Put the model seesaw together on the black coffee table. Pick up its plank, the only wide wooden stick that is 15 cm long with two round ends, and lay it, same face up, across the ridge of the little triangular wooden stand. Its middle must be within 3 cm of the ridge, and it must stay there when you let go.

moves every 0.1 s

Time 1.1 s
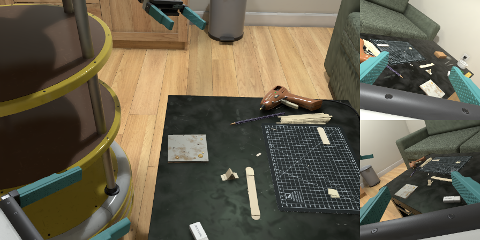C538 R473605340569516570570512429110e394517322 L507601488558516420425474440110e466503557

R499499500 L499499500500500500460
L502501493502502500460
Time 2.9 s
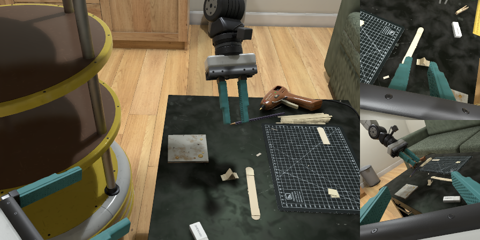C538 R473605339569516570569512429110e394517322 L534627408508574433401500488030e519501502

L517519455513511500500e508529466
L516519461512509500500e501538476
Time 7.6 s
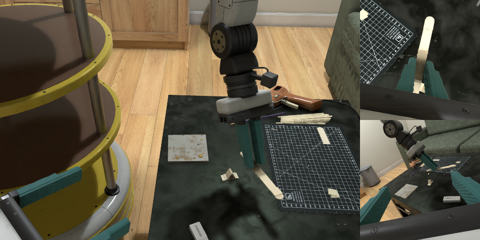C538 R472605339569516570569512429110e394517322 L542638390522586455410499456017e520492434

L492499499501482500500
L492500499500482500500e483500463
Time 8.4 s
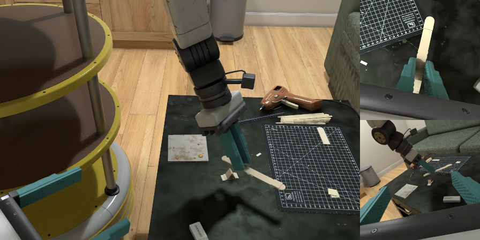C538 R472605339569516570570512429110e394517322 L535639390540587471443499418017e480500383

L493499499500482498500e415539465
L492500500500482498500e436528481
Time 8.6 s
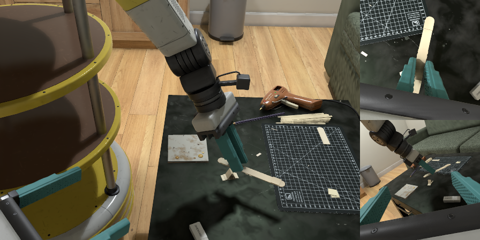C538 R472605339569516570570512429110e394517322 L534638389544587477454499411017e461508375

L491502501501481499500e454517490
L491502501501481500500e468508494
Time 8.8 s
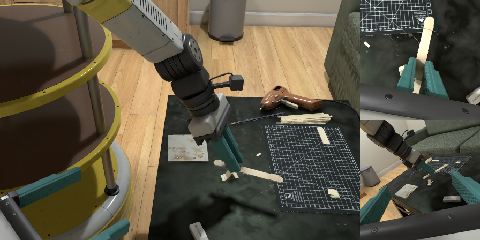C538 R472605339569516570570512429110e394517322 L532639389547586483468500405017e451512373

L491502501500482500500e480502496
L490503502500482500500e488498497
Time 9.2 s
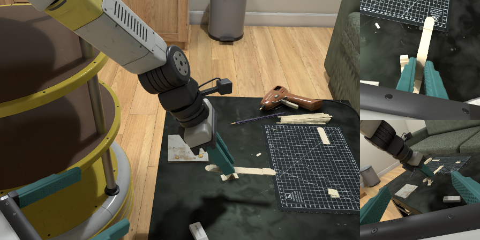C538 R472605339569516570570512429110e394517322 L528640389550586497495500400017e443512371

L491503501500483500500e500494499
L492502501500486500500e503495499
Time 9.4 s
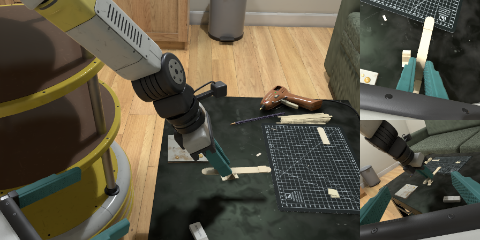C538 R472605339569516570570512429110e394517322 L526641389550586504508500400017e443510371

L494502501500489501500e504496500
L497502500500492501500e505498500
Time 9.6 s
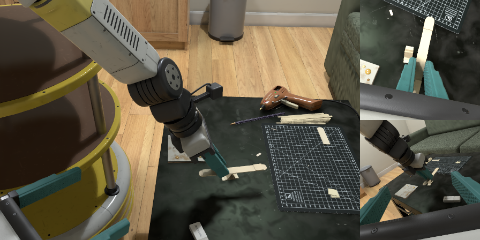C538 R472605339569516570570512429110e394517322 L525641389549586508517500401017e443509370

L498501501500495500500e505498501
hold
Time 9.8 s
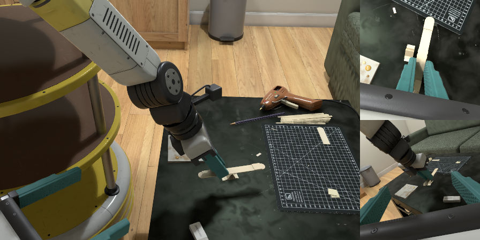C538 R472605339569516570570512429110e394517322 L524641389549586511521500402017e443509370

hold
hold
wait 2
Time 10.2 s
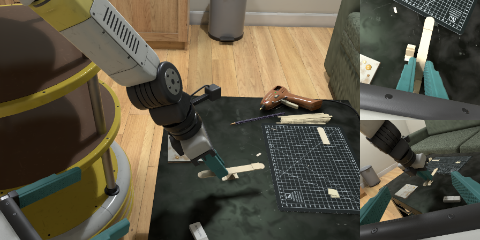C538 R472605339569516570570512429110e394517322 L524642389549586511521500402017e443509370

L501500501
hold
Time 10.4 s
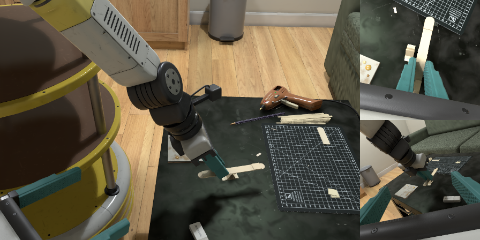C538 R472605339569516570570512429110e394517322 L524642389549586511521500402017e444509370

hold
hold
L501501508
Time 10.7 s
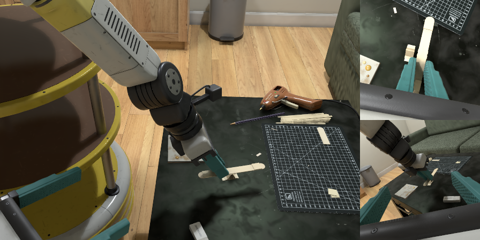C538 R472605339569516570570512429110e394517322 L524642389549586511521500402017e444509371

L502503514500499500500e499510502
L502508515
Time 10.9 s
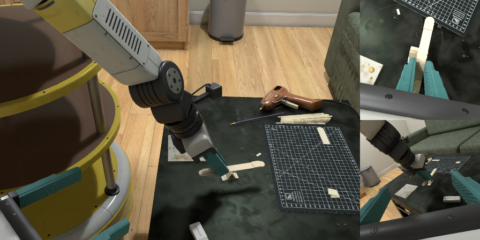C538 R472605339569516570570512429110e394517322 L525642392549587511521500402017e443511371

L502512512500499500500
L501512507e500515503
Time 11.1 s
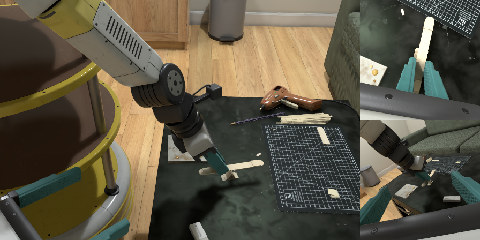C538 R472605339569516570570512429110e394517322 L525645394549587512522501403017e443514371

L500509502499499500500e498512503
L499506501e499508502
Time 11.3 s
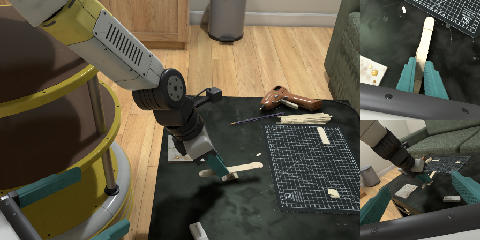C538 R472605339569516570569512429110e394517322 L525647395549587512523500403017e442517372

L500503501e500505501
hold
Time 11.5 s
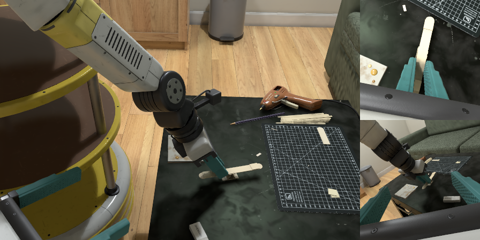C538 R472605339569516570570512429110e394517322 L525648395549587511523500403017e442518372

L500500501
hold
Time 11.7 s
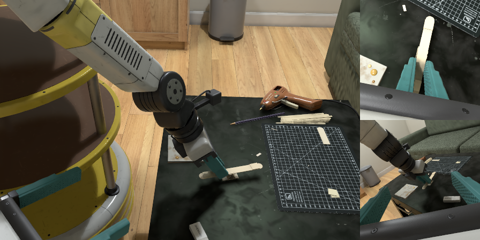C538 R472605339569516570570512429110e394517322 L525648395549587511523500403017e442519372

hold
hold
L499499500
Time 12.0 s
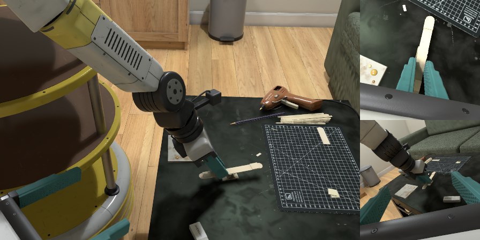C538 R472605339569516570570512429110e394517322 L525648395549587511523500403017e442519372

hold
hold
L500500501
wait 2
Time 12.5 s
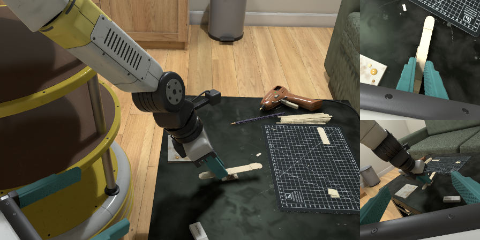C538 R472605339569516570570512429110e394517322 L525648395549587511523500403017e441518372

hold
L499499501
hold
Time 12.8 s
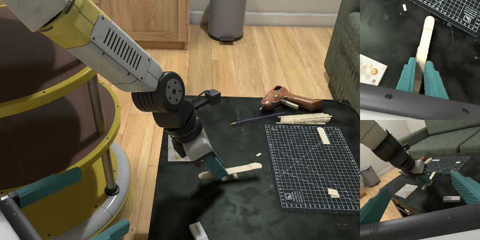C538 R472605339569516570570512429110e394517322 L525648395549587511523500403017e441518372

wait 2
L500500500500500500527
hold
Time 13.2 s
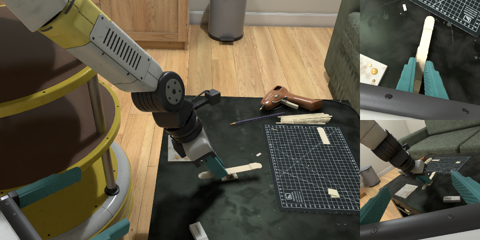C538 R472605339569516570570512429110e394517322 L525648395549587512523500403017e441518372

hold
hold
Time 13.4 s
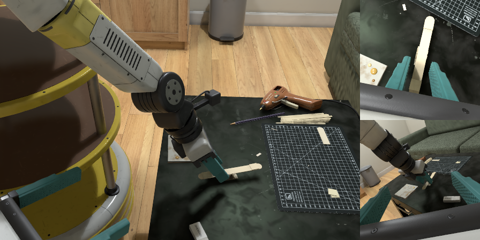C538 R472605339569516570570512429110e394517322 L525648395549587512523500403044e441518372

hold
hold
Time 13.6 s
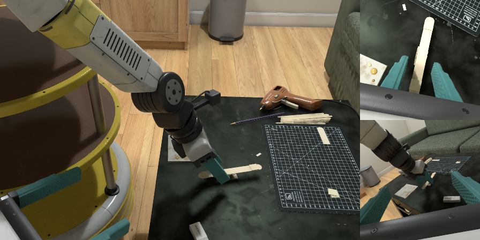C538 R472605339569516570570512429110e394517322 L525648395549587512523500403044e441518372

L500495501
L500488501
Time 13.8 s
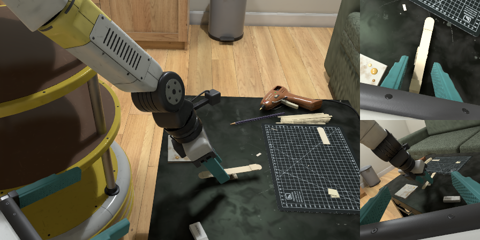C538 R472605339569516570570512429110e394517322 L525648395549587512523500403044e441518372

L499477501
L498466501
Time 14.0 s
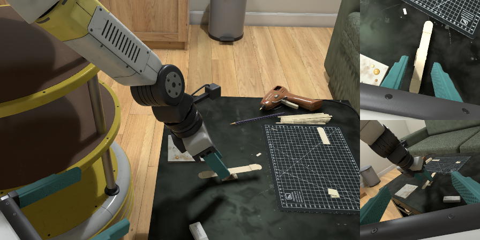C538 R472605339569516570570512429110e394517322 L525643395549587511523500403044e440514371

L496460500
L494459500
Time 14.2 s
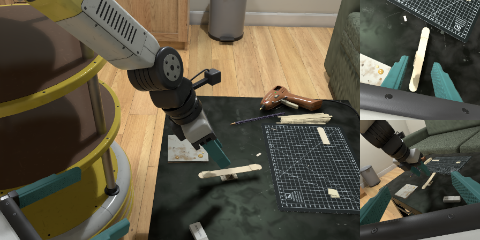C538 R472605339569516570570512429110e394517322 L524634394549587511523500403044e439506369

L493465500e493468496
L494474500
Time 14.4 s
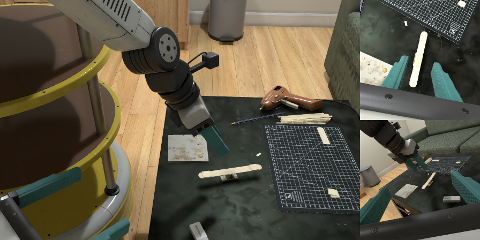C538 R472605339569516571570512429110e394517322 L522626394549587511523500403044e437499368

L495484500
L498493500
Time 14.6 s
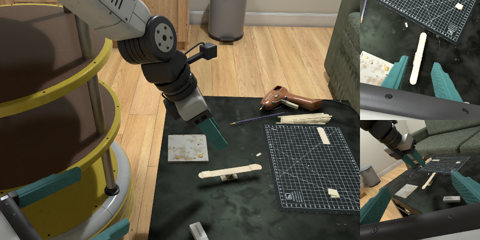C538 R472605339569516571570512429110e394517322 L521622394549587511523500403044e435495368

hold
hold
